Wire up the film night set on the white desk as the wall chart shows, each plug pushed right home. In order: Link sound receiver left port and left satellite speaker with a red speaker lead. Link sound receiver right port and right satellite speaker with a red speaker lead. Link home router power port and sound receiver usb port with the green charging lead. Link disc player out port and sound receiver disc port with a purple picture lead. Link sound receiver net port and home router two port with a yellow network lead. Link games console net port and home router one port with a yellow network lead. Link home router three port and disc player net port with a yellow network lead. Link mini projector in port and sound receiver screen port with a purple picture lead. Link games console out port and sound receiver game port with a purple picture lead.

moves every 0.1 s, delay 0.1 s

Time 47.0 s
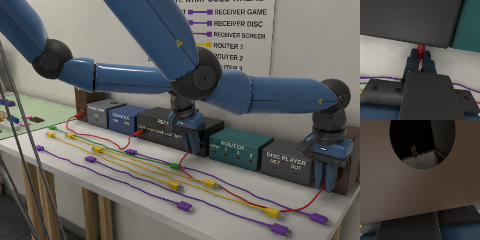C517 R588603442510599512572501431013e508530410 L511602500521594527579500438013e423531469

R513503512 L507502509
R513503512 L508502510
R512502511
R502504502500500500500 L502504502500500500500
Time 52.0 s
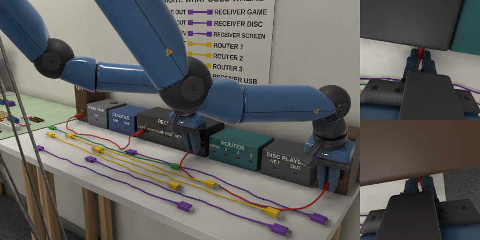C517 R590603442518595525579501438013e503533406 L511602501520594526579500438013e423530469

R507503508
R507503508
R507503508
R507503507
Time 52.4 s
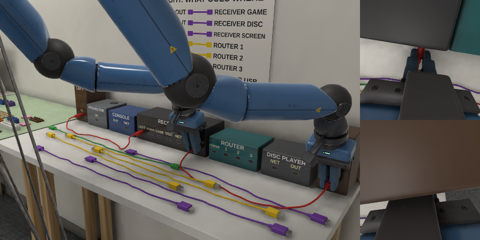C517 R591603444518595525579501438013e505532407 L511602501521594526579500438013e423530469

R507503508
R509503509
R510503511
R502504502500500500500 L502503502500500500500 B500500500
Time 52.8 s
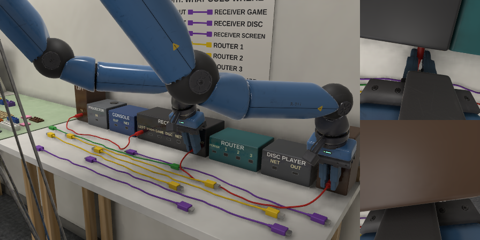C517 R592603444517596524579502438013e506531407 L511602501521594526579500438013e424530470

R502503502501500499500
hold
L502503502500500500500
R502503503
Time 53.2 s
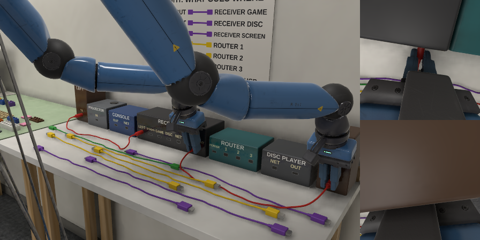C517 R592603444517595524579501439013e506531407 L511602501520594526579500438013e423530469

hold
R502503503501500499500
R502503503501500498500
R502503503501500498514 L501503503500500500514
R502503503501500499510 L501503503500500500510
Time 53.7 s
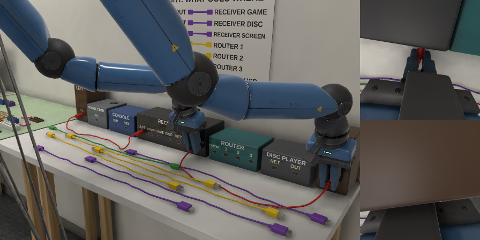C517 R592603444518595524579501438013e505532407 L511602501520595526579500438013e424530469

hold
R502503502 L501504502
hold
hold
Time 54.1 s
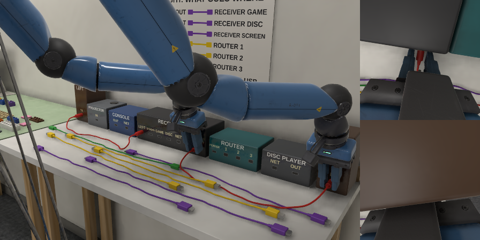C517 R592603445519595525579501438022e505532407 L512602502520595526579500438023e424530470

hold
R498496498500502500500 L497494497500498500500
R497489496500505500507 L494482495500493500507
R493481496501508500500 L486475500500489500500
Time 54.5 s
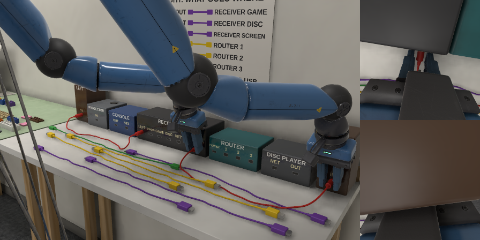C517 R592602445519595525578501438023e504532407 L511601501520595526580500439023e423530469

R489474499501510500500 L475472509500487500500
R481477504500512500500 L464479517500486500500
R473484511500514500500 L457491523500485500500
R469492515500514500500 L453499525500485501500
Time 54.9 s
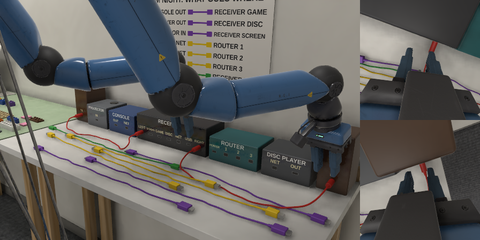C517 R587592444523595523568501427030e497537406 L501589504515594529589500455030e415535469

R467497515500514500500 L453501526501485501500
R467500515501515500500 L454502525501485500500
R467501515501515500500 L455502525500485500500
R467502515501514500500 L455502526500486501500
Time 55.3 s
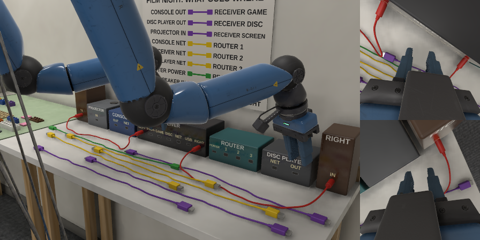C517 R573589451528594517550501413030e484542405 L481589515508594532597500477030e402541469

R467502515500514500500 L455503527501486501500
R466502516500514500500 L455503526501485500500
R466502516501514500500 L456501524500485500500
R466503515501514500500 L456500524500485500500
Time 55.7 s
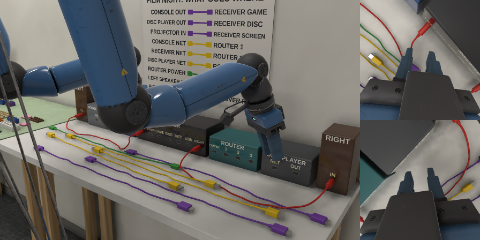C517 R558589457532594511530501404030e474544405 L461589527501594533600500499030e391544469

R466503515500515500500 L455501525501485501500
R466502514500515500500 L455502525501486501500
R466502514501514500500 L455502525500486500500
R465503514501514501500 L454502525500485500500
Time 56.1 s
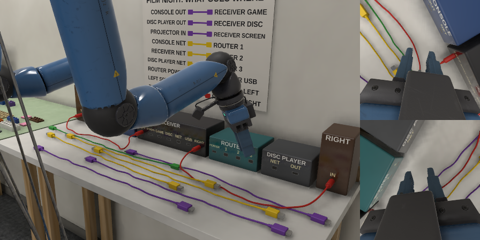C517 R543589464534594504507502400030e468545404 L441588538493594533598500521030e384545468

R465503515500514501500 L454501525501485501500
R467503515500514500500 L455500524501486501500
R467503515500515500500 L456501524500486501500
R466503514500515500500 L456501524500485500500
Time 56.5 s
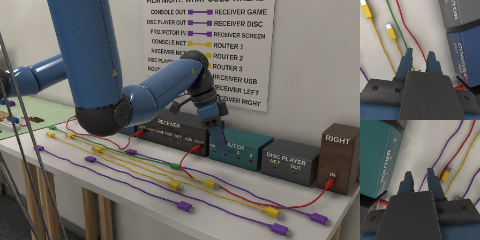C517 R528589470535594497486502401030e466545405 L421588549486594531591500542030e381545469

R466503514500514500500 L456501524501485500500
R466504514501514501500 L456502524501486501500
R466504515501515501500 L456503525500486501500
R468508514500514500500 L457505524500485501500
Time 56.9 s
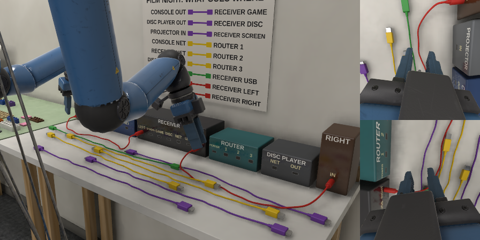C517 R512590477533594490464503407030e464545409 L401588559480594527579500561030e379545472

R472512514500513500500 L458508522501485501500
R478515510500511501500 L465514518501488500500
R485515507500508501500 L477519513500491500500
R491512503500504500500 L488516506500494501500
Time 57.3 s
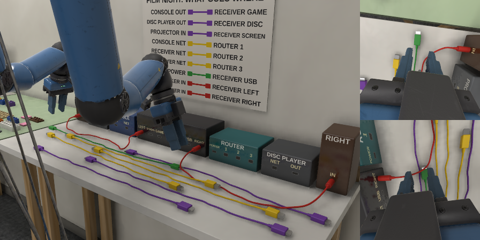C517 R500594482531594483446503416030e463543415 L383591569474594522564500577030e378544479

L496507502
R500502500 L500502500501500500500
hold
hold
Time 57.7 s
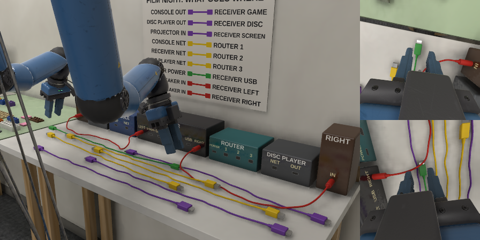C517 R498597483530594482443503418030e463543417 L380595571473594521560500580030e378543481

R500502500
hold
R499502499
L501501500
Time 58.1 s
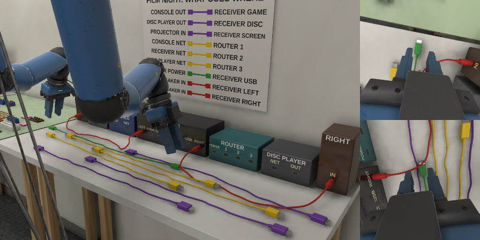C517 R498597483530594482443503418030e463543417 L380595571473594521560500580030e378543481

hold
hold
R500502500501500501496 L499504500500500500496
R500506499503501505500 L498513500
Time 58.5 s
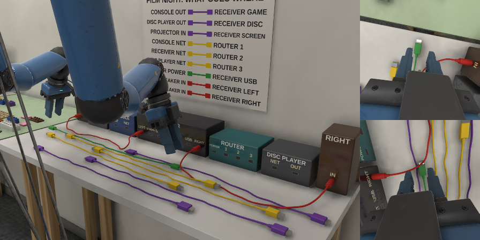C517 R497597483530594483443503418030e463543416 L380595571473594521560500580030e378543481

R500511499505501509500 L498522499
R499514499507501511500 L498524499500499500506
R499515499507501511500 L498523500
R500515499506501510500 L499519500
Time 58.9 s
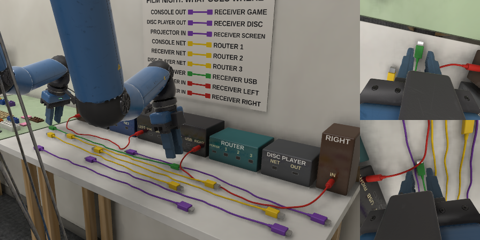C517 R497601483516598490442502419026e464544414 L379603571472594521560500580026e378543481

R500516499505501508500 L499515500
R499516499503500505500 L499509500
R499514500
R499509500
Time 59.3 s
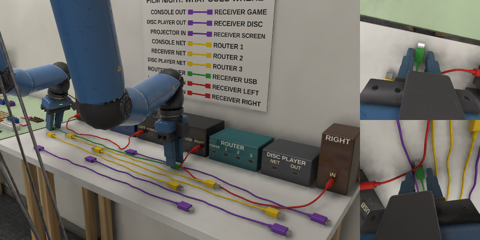C517 R497607483506600496441501419026e465544411 L379608571473594521560500580025e378543482

hold
R499505498
R500503499500500500474 L500503500500500500474
hold
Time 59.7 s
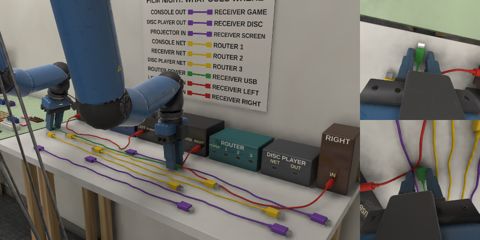C517 R497608483507600496441501419026e465544411 L379608571473594521560500580025e378543481

R499503499
hold
hold
hold
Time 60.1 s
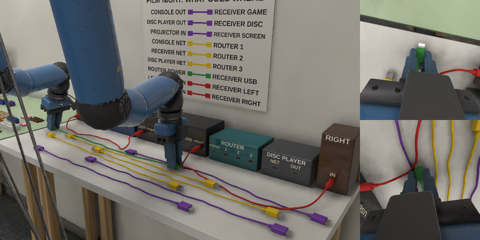C517 R497608483507600496441501419016e465544411 L379608571473594521560500580016e378543482

hold
hold
R498496502499498500500 L505492498500504500500
R495488503499496500500 L510480494500507500500
R495480505500493500500 L516470491500510500500
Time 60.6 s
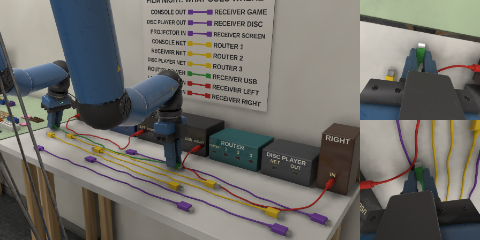C517 R496606483507600496443501418016e465544411 L381605570473594522563500578016e378544481

R496478505501489500500 L522465488500512500500
R502480504500486500500 L529469483499514500500
R507484502500484500500 L535476478499515500500
R511487501500483500500 L540484475500516500500
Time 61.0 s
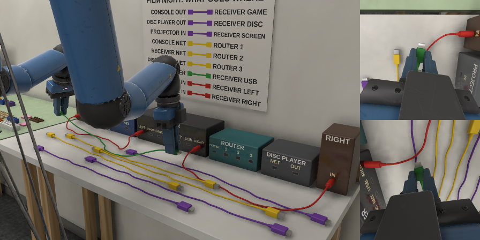C517 R496597485508600498458501409016e465544412 L391590563478594526577500564016e378545474

R512488501500482500500 L542490473500516500500
R511490501500482500500 L542493472499516500500
R510492500500483500500 L543496472499517500500
R510494500500483500500 L544499472500517499500
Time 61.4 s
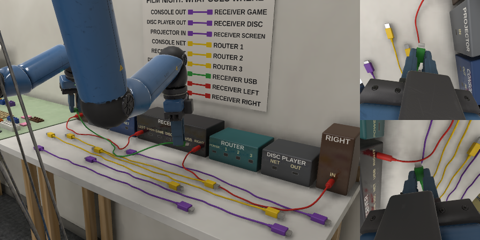C517 R501591485508600500485501401016e466544413 L410585552485594531590500544016e378546467

R511495500500483500500 L545501473500516499500
R512498500500483500500 L545499473499516499500
R511500500500483500500 L545498473499517500500
R511502500500483500500 L545498473500517500500
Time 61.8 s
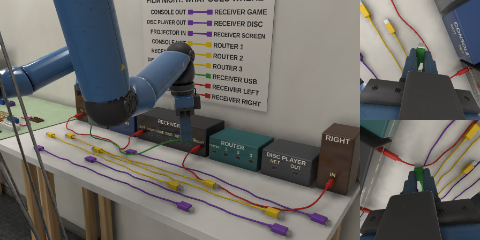C517 R506589485507600502511501401016e467543413 L429584539493594534598500520016e378546464

R510503500500483500500 L545498473500517499500
R510505500500483500500 L545498473499516499500
R511507500500483499500 L545498473499516500500
R511508500500483499500 L545497472500517500500
